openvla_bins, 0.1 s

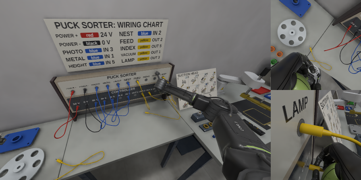R 228 17 788, -13 39 91, 97 -15 20, 0, tips 16 35 106, 19 56 108, 7 45 63, -10 43 56, -22 42 51. L -379 145 276, 85 27 46, 53 -53 -66, 14, tips 17 -26 107, 17 -67 107, 6 -44 74, -10 -40 66, -21 -39 60. Base. Head -17 36. Camera 609, 0 -81 -59

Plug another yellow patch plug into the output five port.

127 126 129 128 128 128 0 128 128 128 128 128 128 128 128 128 128 128 128 128 128 128 128 128 128 128 128 128 36 128 128 128 128 128 128 128 128 128 128 128 128 128 128 128 128 128 128 128 128
